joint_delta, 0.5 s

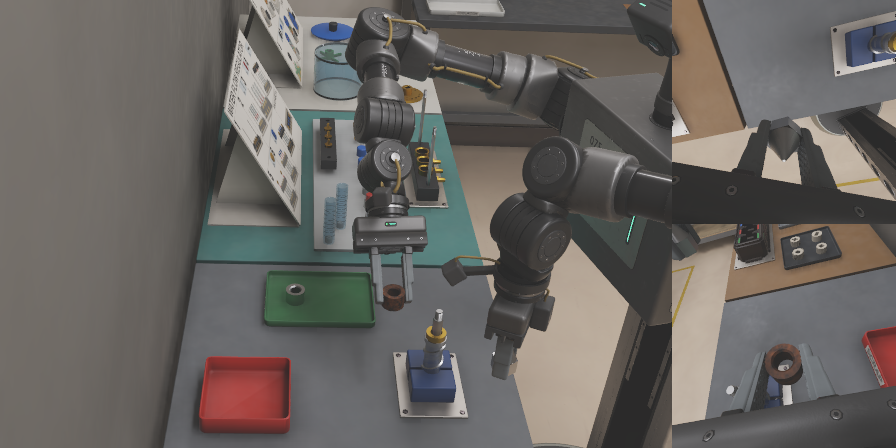R joints 106 22 -105 107 -26 3 -76, 527 69 1060, 14 77 -63, 98 -20 -2, 33. L joints 140 37 -123 118 -73 34 123, 451 286 1105, 0 0 -100, -65 -76 0, 30. Torso joints 703. Camera 949 1050 1900, -26 -79 -56, -96 28 5

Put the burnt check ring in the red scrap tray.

R472446481348451435579467 L501500500500499501500470
